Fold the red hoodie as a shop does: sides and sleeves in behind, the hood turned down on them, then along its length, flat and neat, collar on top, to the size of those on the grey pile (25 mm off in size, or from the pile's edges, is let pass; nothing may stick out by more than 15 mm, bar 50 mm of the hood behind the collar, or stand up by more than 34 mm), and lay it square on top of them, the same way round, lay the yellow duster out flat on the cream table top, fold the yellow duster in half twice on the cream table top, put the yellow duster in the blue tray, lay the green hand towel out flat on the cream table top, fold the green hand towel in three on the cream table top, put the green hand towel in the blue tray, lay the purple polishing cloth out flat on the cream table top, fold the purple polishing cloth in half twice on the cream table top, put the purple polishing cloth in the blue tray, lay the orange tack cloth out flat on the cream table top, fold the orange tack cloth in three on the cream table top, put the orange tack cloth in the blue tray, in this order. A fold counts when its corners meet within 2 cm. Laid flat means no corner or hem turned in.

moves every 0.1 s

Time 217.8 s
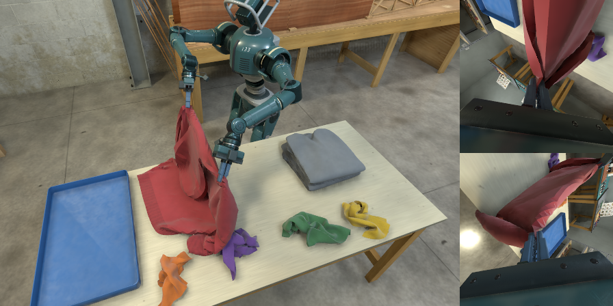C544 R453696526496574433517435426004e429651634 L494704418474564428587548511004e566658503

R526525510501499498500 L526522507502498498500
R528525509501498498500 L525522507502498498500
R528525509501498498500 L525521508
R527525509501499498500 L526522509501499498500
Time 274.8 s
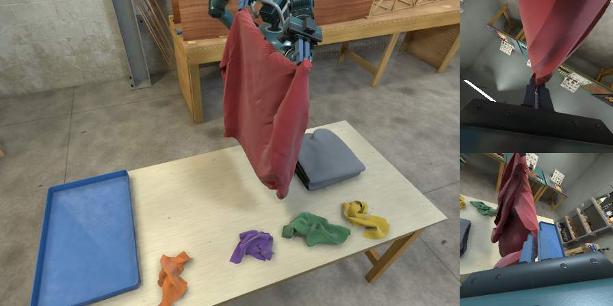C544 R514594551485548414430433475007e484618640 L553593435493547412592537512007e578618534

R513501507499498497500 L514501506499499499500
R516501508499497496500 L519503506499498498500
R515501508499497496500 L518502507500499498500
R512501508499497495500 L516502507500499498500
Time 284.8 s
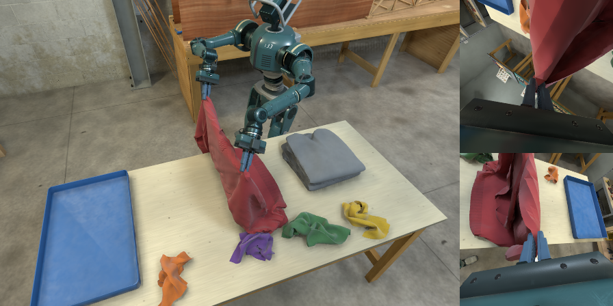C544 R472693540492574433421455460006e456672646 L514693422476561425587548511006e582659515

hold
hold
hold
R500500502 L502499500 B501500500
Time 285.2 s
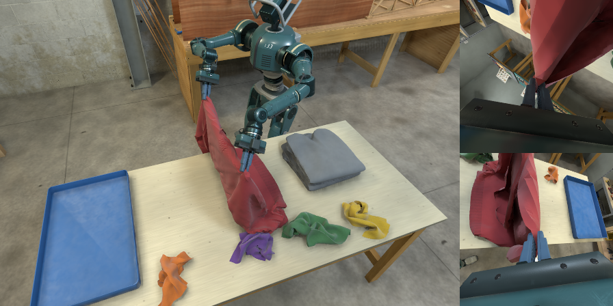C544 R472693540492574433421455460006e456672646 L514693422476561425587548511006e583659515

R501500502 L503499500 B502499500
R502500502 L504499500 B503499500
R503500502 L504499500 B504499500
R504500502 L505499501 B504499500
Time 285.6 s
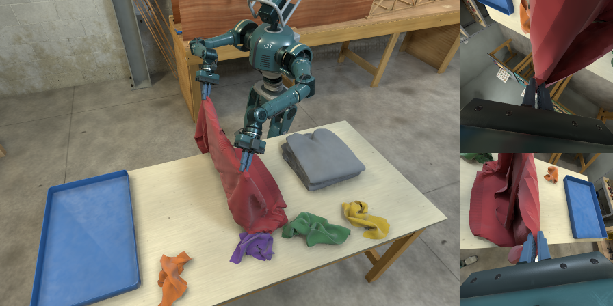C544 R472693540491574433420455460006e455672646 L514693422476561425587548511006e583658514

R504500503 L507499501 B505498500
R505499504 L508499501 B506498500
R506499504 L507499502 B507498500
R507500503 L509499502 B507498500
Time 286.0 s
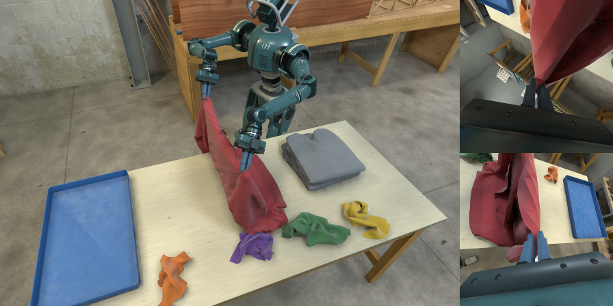C544 R472693540491574433420455460006e452672645 L514693422476561425587548511006e584658513

R508500503 L510499502 B508498500
R508500504 L510498502 B509497500
R509500505 L510499503 B510497500
R510500505 L511499503 B511497500
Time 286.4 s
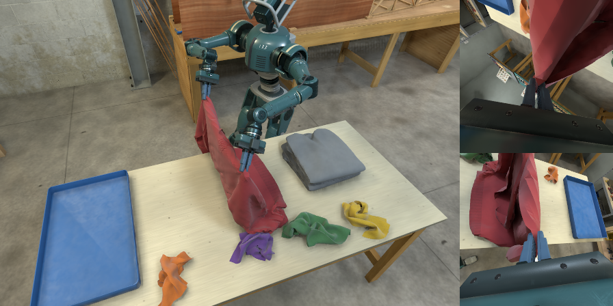C544 R472693540491574433421455460006e448672644 L514693422476561425587548511006e585658511

R510500505 L513499503 B511496500
R512500505 L514499503 B511496501
R511500506 L513498504 B512496501
R512500506 L514499504 B513496500
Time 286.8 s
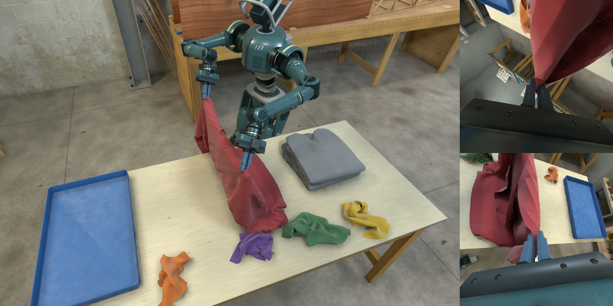C544 R472693540492574433421454460006e443672641 L514693422476561425587548511006e586658510

R512500505 L514500504 B514496500
R513500505 L514499504 B514496500
R514500506 L515499504 B514496500
R515500507 L516499505 B514495500
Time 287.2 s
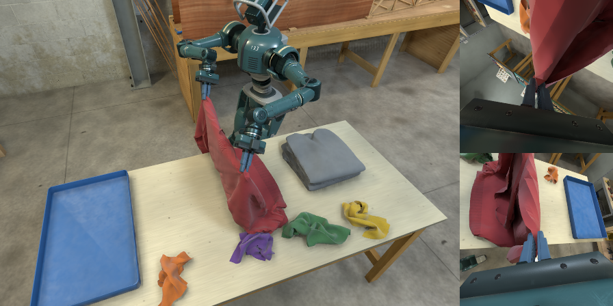C544 R472693540492574433421455460006e438672638 L514693422476561425587548511006e587659508

R515500506 L516498505 B515495500
R515500506 L516498505 B516495500
R515500507 L516499505 B516496500
R515500507 L517500505500500500500 B515496500
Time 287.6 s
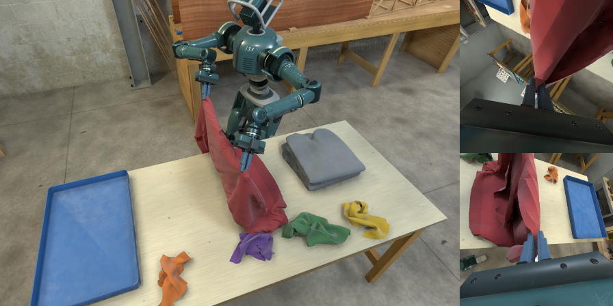C544 R471693540492574433421455460006e432672634 L513693422476561425587548511006e588661507

R516500507 L518499505 B516495500
R516500507 L517498505 B516494501
R515500506 L516499505 B516495501
R515500506 L517499505 B516495500
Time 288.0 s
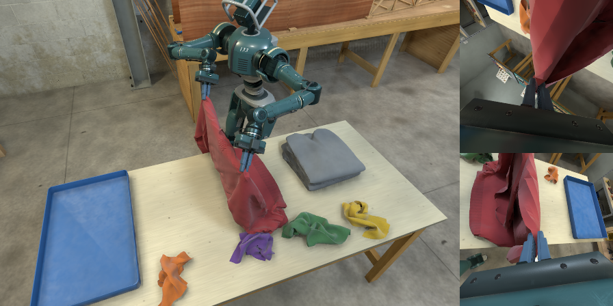C544 R471693540492574433421455460006e426671630 L514693422476561425587548511006e588663507

R516499506 L518499505 B516495500
R516499507 L516498505 B516495500
R515500507 L515498505 B516495500
R515500506 L517499505 B516495500
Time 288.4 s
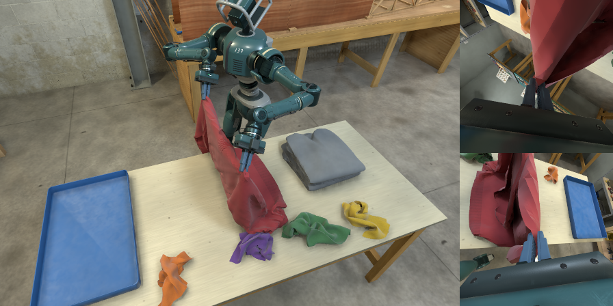C544 R471693540492574433421455460006e420671624 L514693422476561425587548511006e587665507

R515500506 L517500505 B516495500
R515500507 L516499505 B515496500
R515500507 L515498505 B515496500
R515500506 L515498505 B515495500
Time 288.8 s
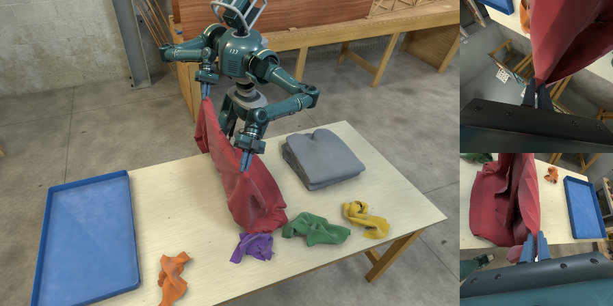C544 R471693540492574433421455460006e416670619 L514693422476562425587548511006e586667508

R513500505 L515499505 B514495501
R513500506 L514499505 B513496501
R514500506 L514499504 B513496500
R513500505 L514499503 B513496500
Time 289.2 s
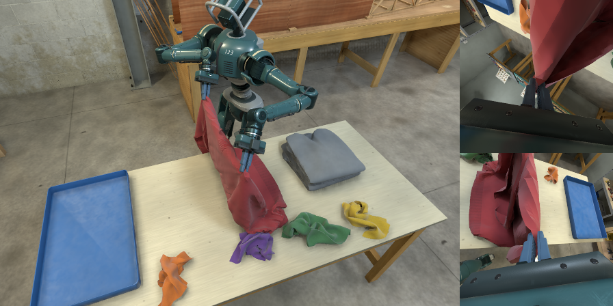C544 R471693540492574433421455460006e412669614 L514694422476562425587548512006e585670509

R511500505 L512498504 B513496500
R511500506 L512498504 B512496500
R511500505 L511499504 B511497500
R511500505 L511499504 B510497500
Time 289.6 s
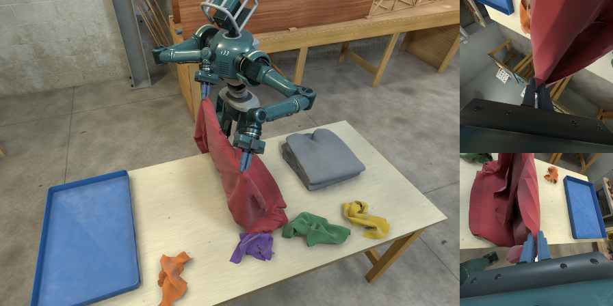C544 R471693540492574433421455459006e409668609 L513693422476562425587548512006e584671510

R510500504 L511499503e507508507 B510497500
R508500504 L509499503 B509497500
R507500504 L508499503 B508498500
R507500504 L508499503 B507498500
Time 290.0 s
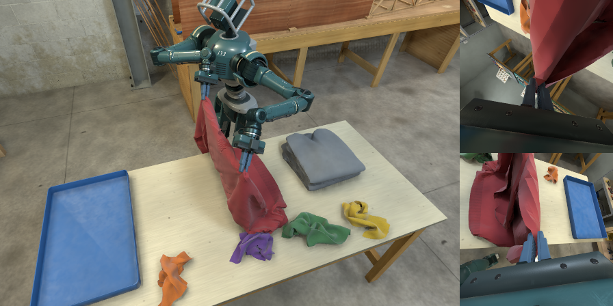C544 R471693540492574433421455459006e408668605 L513693422476561425587548512006e582674511

R507500504 L508499502 B507498500
R506500503 L506499502 B506498500
R505500503 L505499502 B505498500
R504499503 L505499501 B504499500
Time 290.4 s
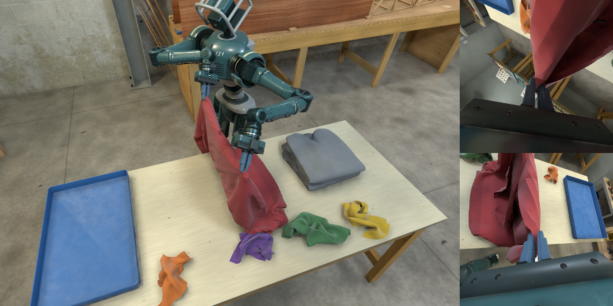C544 R471693540492574433421455459006e407668603 L513693421476562425587548512006e581675512

R503499502 L504499501 B503499500
R502500501 L503499501 B502499500
R501500502 B502499500
R501500502
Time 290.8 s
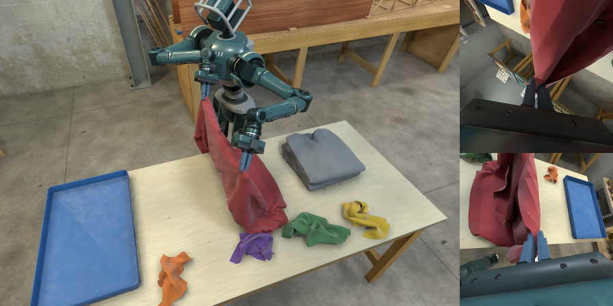C544 R470693540492574433421455459006e406667602 L513693422476562425587548512006e581675512

hold
hold
hold
hold
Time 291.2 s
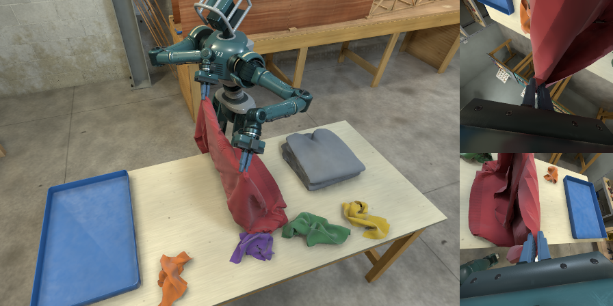C544 R471693540492574433421455459006e406667602 L513693422476562425587548512006e581675512

R500500500500500500500 L500500500500500500500
hold
hold
hold
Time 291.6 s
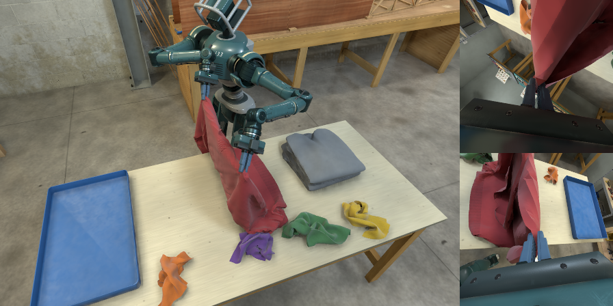C544 R471693540492574433421455460006e406667602 L513693421476562425587548512006e581675512

hold
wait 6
R489510498501500499500 L490509497
R479521494502501498500 L480520494
R474525493503501498500 L475524492500500499500
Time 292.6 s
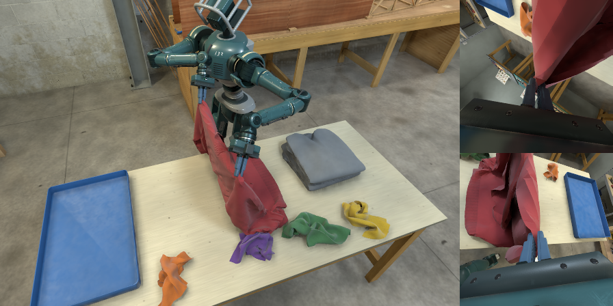C544 R465699538493575434419457460006e403671605 L507699420476562425587548512006e578674510

R474524493502501498500 L476524492
R476524493502501498500 L478524492
R476524493502500498500 L478524491500499500500
R476525493502500498500 L477523491
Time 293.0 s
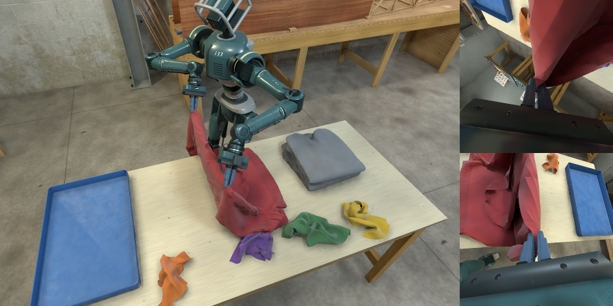C544 R455709534495577436418461459006e398678612 L497710416477563426587547513006e570670503

R476526493503501498500 L476522493500500500500
R476526493503501498500 L477522493
R476524493502501498500 L477522493500500499500
R476524493502501498500 L476523493
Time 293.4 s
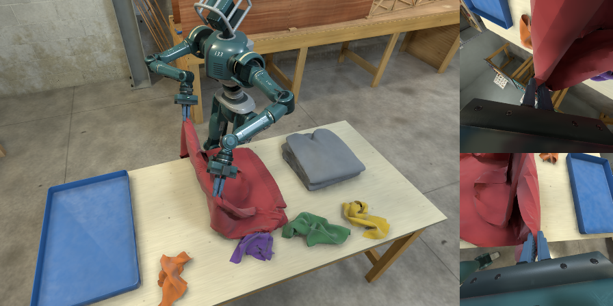C544 R444720530497579439416465459006e395684617 L486720412478563426588546513006e559668497

R475524494502501498500 L476523492
R475524493502501498500 L477523492e468498490
R476525492503501498500 L477523492500500500500
R475526492503500498500 L476522492
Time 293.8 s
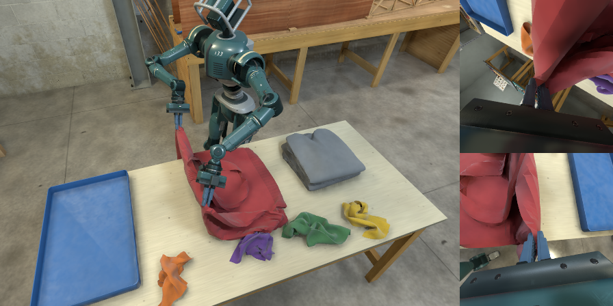C544 R434730526499581442414470459006e394688621 L476731409478564426588546513006e545667492

R476524493502500498500 L478522493501499499500
R485514496 L487513496
R495505500 L496504499
hold
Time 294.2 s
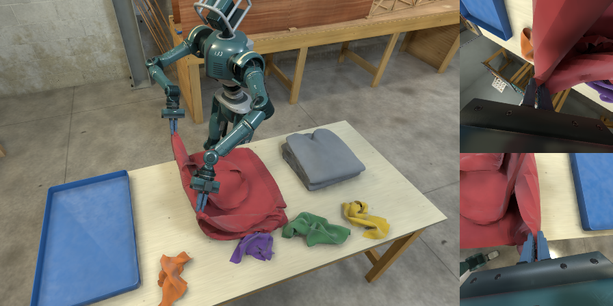C544 R429735525501582442414471459006e393691623 L471736407479565427588545514006e536669491

hold
hold
hold
hold
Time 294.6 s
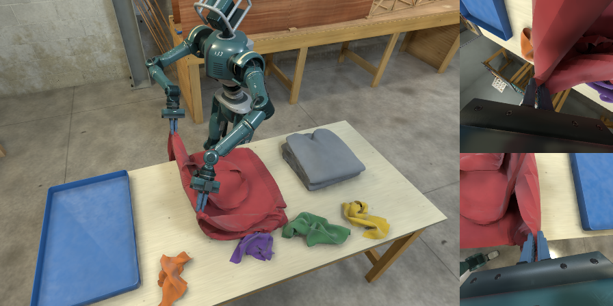C544 R429736525500582442414471459006e393691623 L471736407479565427588545514006e536669491

L501499500
R501500501 L502499500 B501500500
R503500501 L503500500 B502499500
R504500502 L504500500 B504499500
